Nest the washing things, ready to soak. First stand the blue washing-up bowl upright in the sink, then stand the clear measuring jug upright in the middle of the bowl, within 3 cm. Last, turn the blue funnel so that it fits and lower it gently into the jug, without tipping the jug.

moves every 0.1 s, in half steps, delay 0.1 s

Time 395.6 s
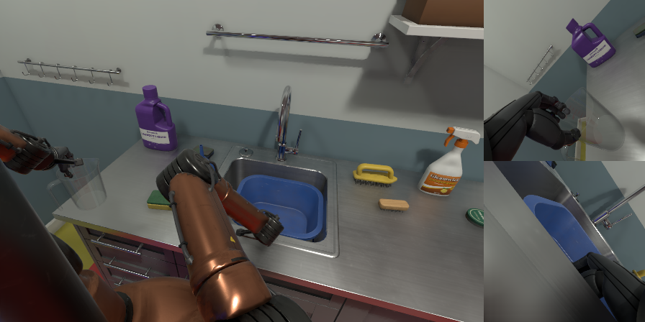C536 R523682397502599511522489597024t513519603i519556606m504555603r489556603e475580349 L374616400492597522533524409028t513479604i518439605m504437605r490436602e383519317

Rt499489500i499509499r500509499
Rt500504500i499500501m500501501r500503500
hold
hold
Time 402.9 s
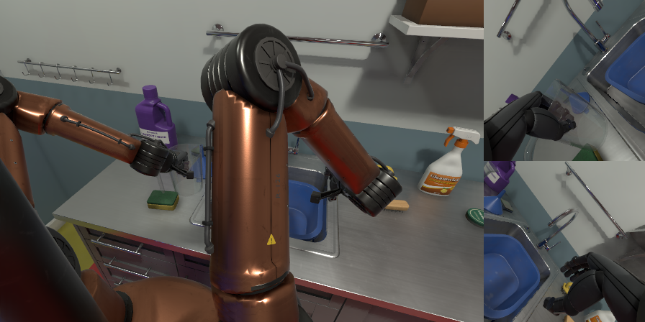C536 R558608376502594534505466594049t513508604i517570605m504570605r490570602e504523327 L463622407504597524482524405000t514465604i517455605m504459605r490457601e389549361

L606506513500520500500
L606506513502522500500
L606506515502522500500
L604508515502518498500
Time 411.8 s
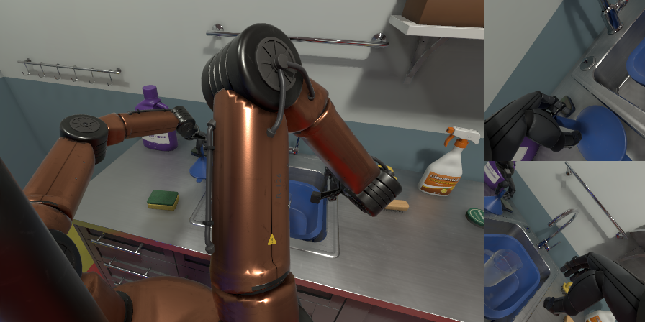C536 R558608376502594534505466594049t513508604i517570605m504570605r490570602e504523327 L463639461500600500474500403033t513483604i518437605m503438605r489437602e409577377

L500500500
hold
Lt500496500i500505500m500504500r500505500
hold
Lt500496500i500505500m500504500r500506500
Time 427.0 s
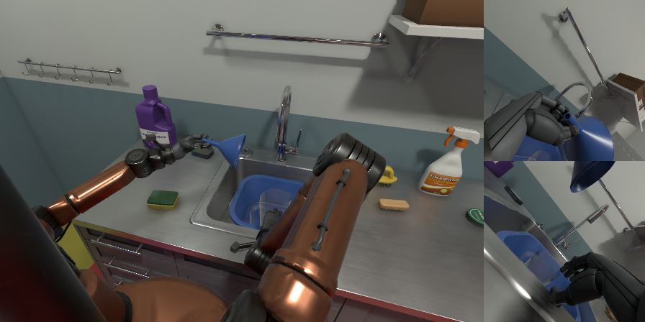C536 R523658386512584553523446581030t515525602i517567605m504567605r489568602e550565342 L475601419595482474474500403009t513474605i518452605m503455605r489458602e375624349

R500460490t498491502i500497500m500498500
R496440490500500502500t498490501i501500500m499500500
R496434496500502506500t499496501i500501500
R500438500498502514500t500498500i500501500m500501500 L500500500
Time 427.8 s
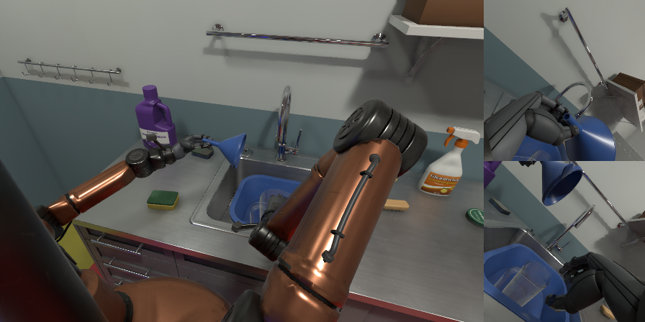C536 R523638385498586551536453581040t513513604i518565605m503566605r489566602e553542328 L476601419595482474474500403009t513475605i517451605m503455605r489458602e375624350

R502466508496508536500
R502466508496508536500
R502466508496508536500
R500466508496508536500
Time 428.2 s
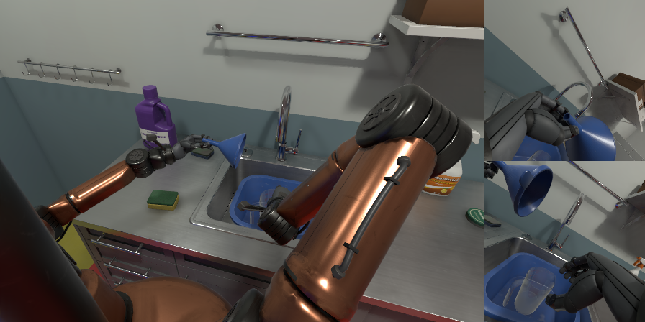C536 R523630387478585548551468580040t512513605i518565605m503566605r489566602e555535318 L476601419595482474474500403009t513475605i517451605m503455605r489458602e375624350

R500466506496508536500
R502468506496508536500
R502468508496508536500
R502468508496508536500
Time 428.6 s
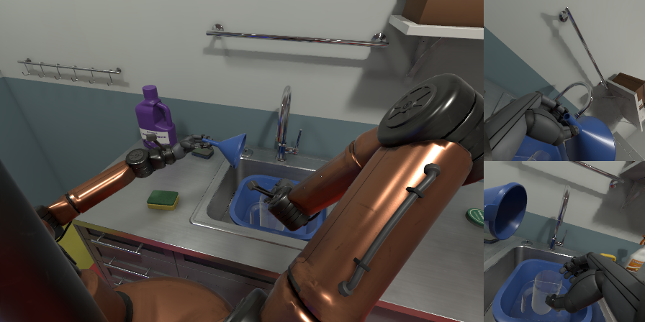C536 R523623388458577548562486577040t512513605i518565605m503566605r489566602e557530310 L476601419595482474474500403009t513475605i517451605m503455605r489458602e375624350

R500468506494508536500
R500468506494510534500
R500468508496510534500
R500468508496508536500
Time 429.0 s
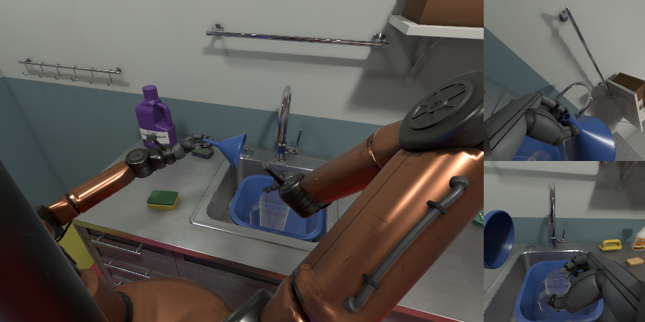C536 R522616390443566548569506573040t512513605i518565605m503566605r489566602e558528303 L476601419595482474474500403009t513475605i517451605m503455605r489458602e375624350

R500468508496508536500 L500500500t501486496
R500468506496508536500
R500468506496508536500
R496470506496508536500
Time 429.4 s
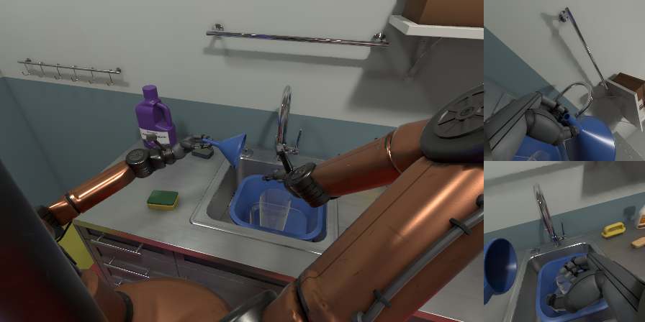C536 R522608391430550551568527568040t512513605i518565605m503566605r489566602e562529298 L476601419595482474474500403009t512475605i517451605m503455605r489458602e375624349

R490474508496508536500
R482478510496508534500
R470482510496508534500
R462486508496508534500
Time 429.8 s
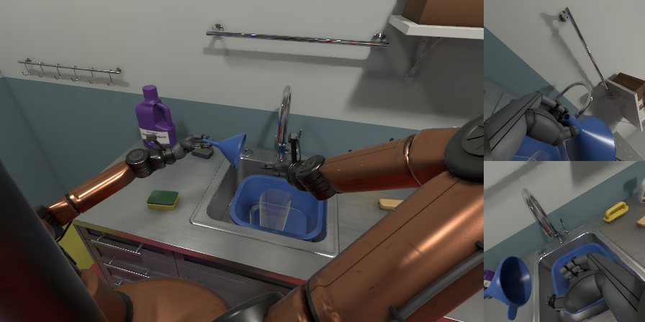C536 R519602393422532554562547563040t512513605i518565605m503566605r489566602e566533296 L476601419595482474474500403009t512475605i517451605m503455605r489458602e375624349

R458492509496508530500
R464494506498506524500
R474496504498502516500
R486498502498502508500
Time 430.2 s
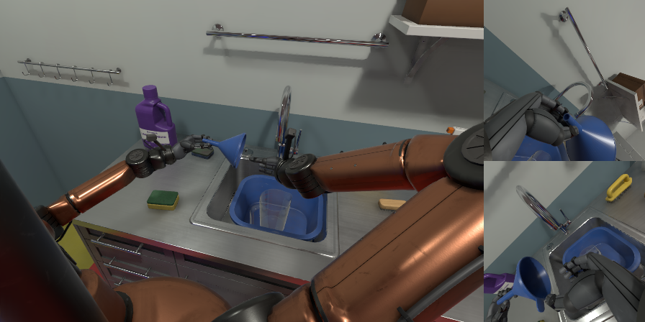C536 R511600395420516557554560559040t512513605i518565605m503566605r489566602e569537299 L476602419595482475474500403009t512475605i517451605m503455605r489458602e375624349

R494498500500500504500
R498500500
hold
Rt500501500i500499500m500499500r500499500
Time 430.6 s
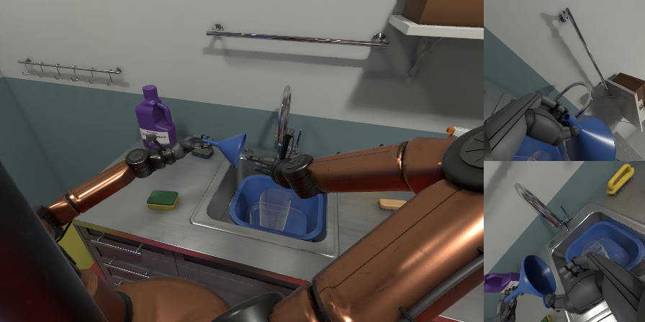C536 R510600396419514557552562558040t512513605i518565605m503566605r489566602e569538300 L476601419595482474474500403009t512475605i517451605m503455605r489458602e375624349

R496498502t500505500i500495500m500495500r500495500
R492494504498500498500
R482492510494500498500t500503500i500499500m500499500r500496500
R472490516494500500500t500507499i500497500m500498500r500498500
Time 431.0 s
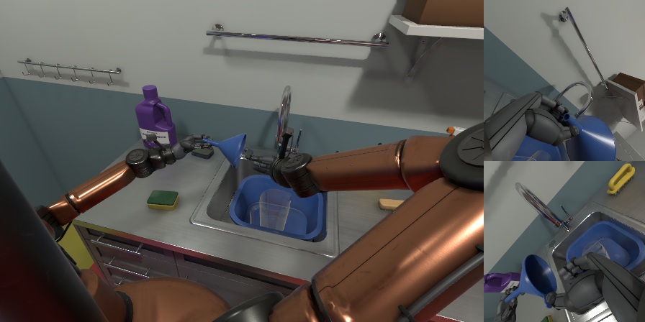C536 R509599397419516557553562558032t513517605i518561605m503562605r489562602e566535302 L476601419595482474474500403009t512475605i517451605m503455605r489458602e375624349

R466490518496500500500t500502500i500498500
R466494516t501507498i500495499m500497499
R472496512498500500500t500498500i500501500m500499500
R480498508i500501500
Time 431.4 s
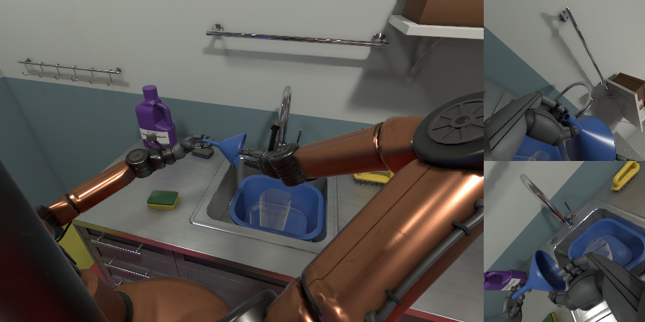C536 R502598400419517556552564556024t513522604i518558605m503560605r489561602e561533307 L476602419595482475474500403009t512475605i517451605m503455605r489458602e375624349

R490498502
R496498500
hold
hold
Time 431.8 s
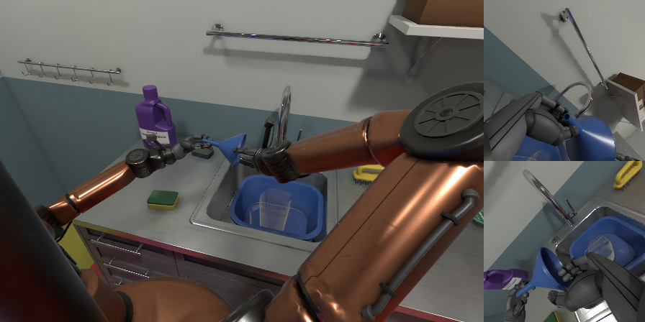C536 R500598401419517556552565556028t513519604i518560605m503560605r489561602e560532308 L476601419595482474474500403009t512475605i517451605m503455605r489458602e375624349

hold
R498494502500500498500
R496488504500502498500
R494484504
R496484504
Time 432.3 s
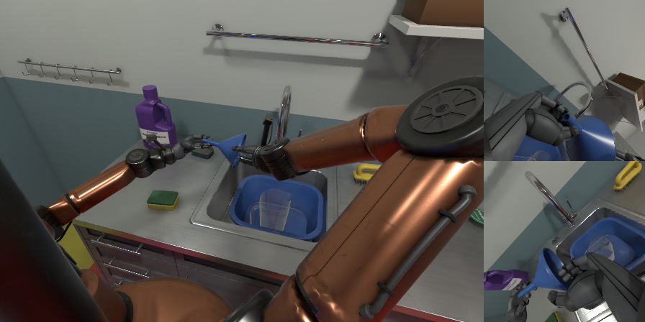C536 R499596402420518557553564555028t513519604i518560605m503560605r489561602e558530308 L476601419595482474474500403009t512475605i517451605m503455605r489458602e375624349

R498490504
hold
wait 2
Rt500504500i500496500m500495500r500495500
Lt503485496m500501500
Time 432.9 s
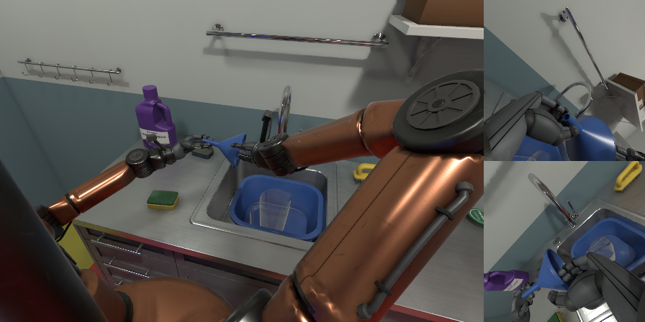C536 R499594402420518557553564555028t513519604i518560605m503560605r489561602e557529308 L476601419595482474474500403009t512475605i517451605m503455605r489458602e375624349

Rt500504500i500496500m500495500r500495500
Rt500503500i500496500m500495500r500495500
Rt500503500i500496500m500495500r500495500
Rt500503500i500496500m500495500r500495500
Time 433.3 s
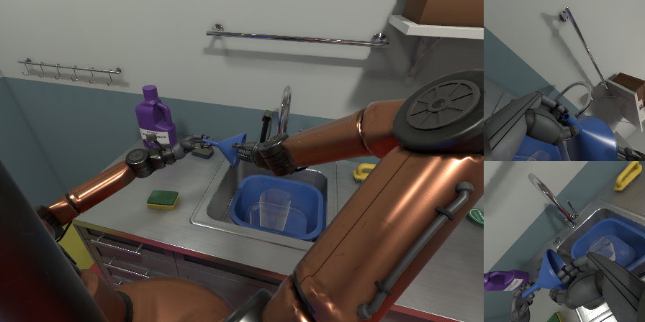C536 R499594402420518557553564555018t513523604i518554605m503553605r489554602e557529308 L476601419595482474474500403009t512474605i517451605m503455605r489458602e375624349

Rt500503500i500496500m500495500r500494500
Rt500504500i500496500m500495500r500494500
Rt500504500i500496500m500495500r500494500
Rt500504500i500495500m500494500r500500499
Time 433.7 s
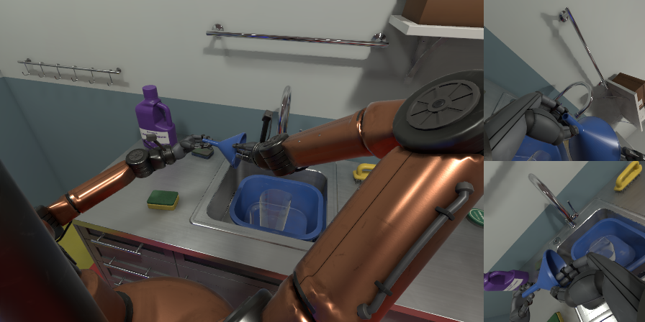C536 R499594402420518557553564555008t513527604i518549605m503547606r489548603e557529308 L476601419595482474474500403009t512474605i517451605m503455605r489458602e375624349

Rt500504500i500495500
Rt500504500i500495500
Rt500501500i500498500
Rt500505498i500498498m500497498
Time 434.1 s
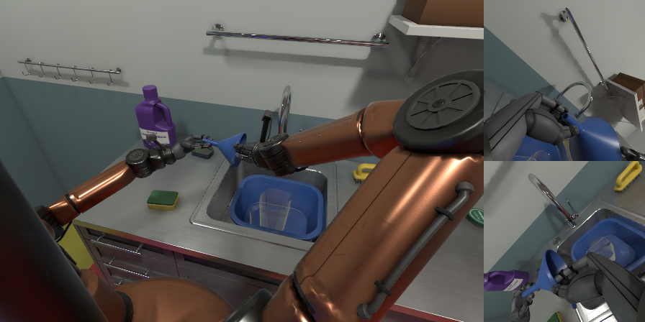C536 R499594402420518557553564555001t513530605i518545606m503543606r489548602e557529308 L476601419595482474474500403009t512474605i517451605m503455605r489458602e375624349

Rt501509496i499496497m500496497
Rt501510497
Rt501510497i500495498m500496498
Rt500504499i500497499m500498499
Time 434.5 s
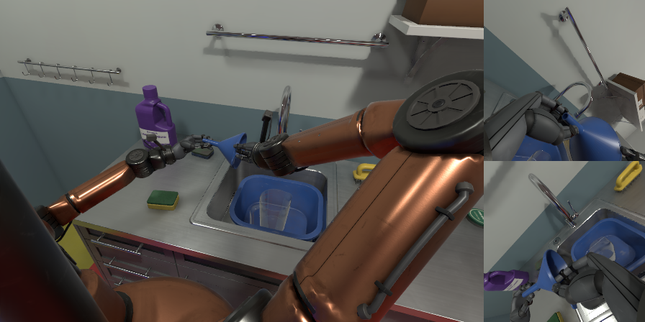C536 R498594402420518557553564555000t513532604i517545605m503543605r489548602e557529308 L476601419595482474474500403009t512474605i517451605m503455605r489458602e375624350

Rt500499500i501500500m501500500
Rt500497500i500502500m500502500r500502500
Rt500495500i500504500m500504500r500505500
Rt500489500i500511500m500512500r500509500
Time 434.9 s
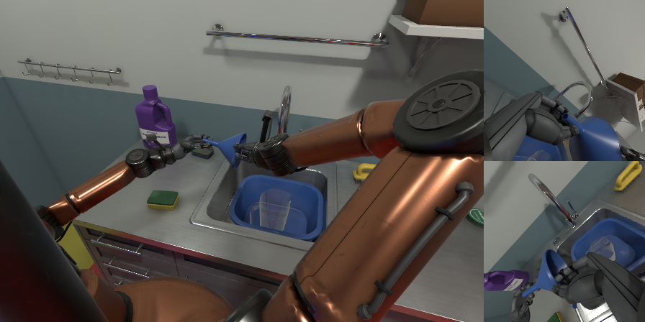C536 R499594402420518557553564555003t513530604i518546605m503545606r489549602e557529308 L476601419595482474474500403009t512474605i517451605m503455605r489458602e375624350

Rt500489500i500513500m500517499r500510500
Rt500493500m500513499
Rm500506500
hold
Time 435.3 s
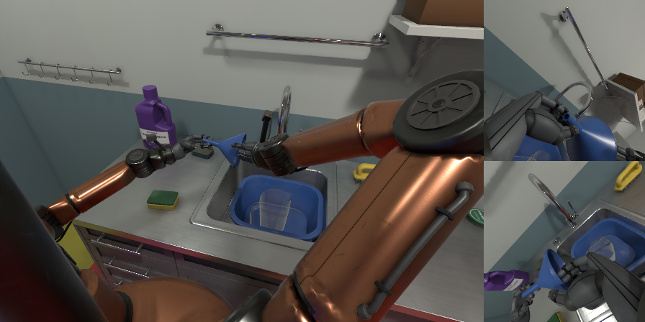C536 R499594402420518557553564555028t513519604i518559605m503560605r489560602e557529308 L476601419595482474474500403009t512474605i517451605m503455605r489458602e375624349

hold
R500500502 Lt502486495
R498504506i500500501
R498508508
R498508510
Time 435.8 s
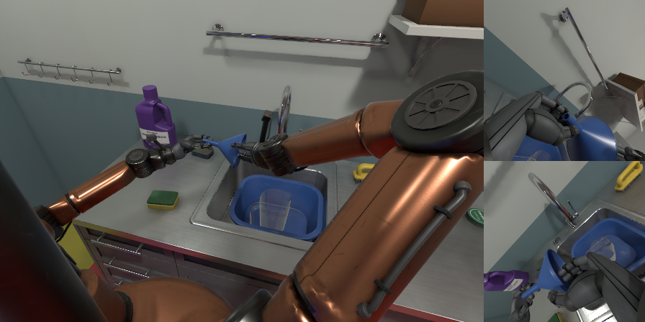C536 R498595404420518557553564555029t513519604i518560606m503560605r489560602e557530309 L476601419595482475474500403009t512474604i517451605m503455605r489458602e375624349

R498506508
R500502504500502498500
hold
R500500498500500500500
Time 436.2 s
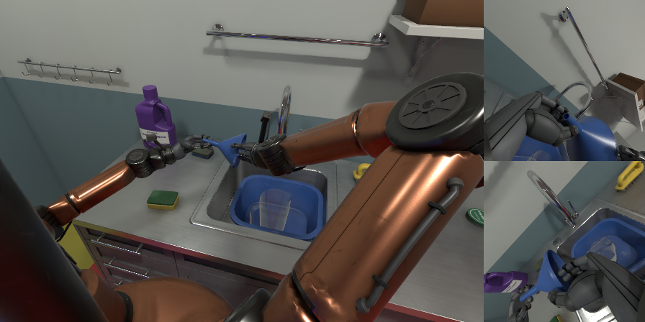C536 R498596405420519557554564555029t513519604i518560606m503560605r489560602e557531311 L476601419595482474474500403009t512474604i517451605m503455605r489458602e375624349

R500500498
hold
Rt500504501i500493500m500495500r500496500
hold
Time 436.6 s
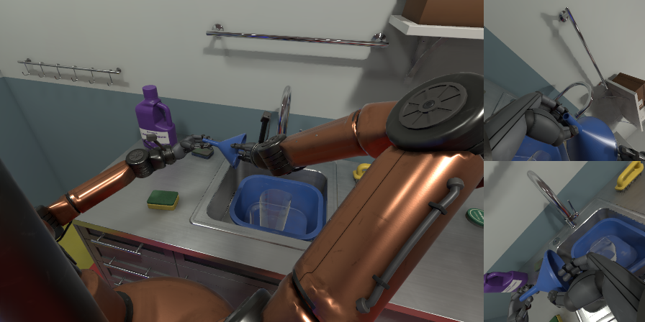C536 R498596405420519557554564555027t513520604i518559606m503559605r489560602e557531311 L476601419595482474474500403009t512474604i517451605m503455605r489458602e375624349

Rt500504500i500493499m500495500r500496500
Rt500505500i500493500m500495500r500496500 Lt501487496m501502499
Rt500505500i500494500m500495500r500496500
Rt500505500i500494500m500495500r500496500
